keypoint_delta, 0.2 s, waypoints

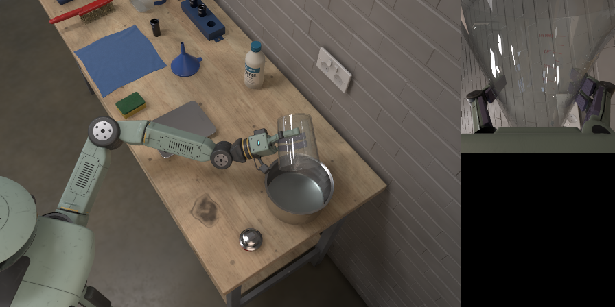R 200 1050 694, 93 -35 5, 31 88 35, 111. Camera 2198, 0 86 52, 100 1 0

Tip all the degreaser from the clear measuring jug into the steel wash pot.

R501496493505516490495486496
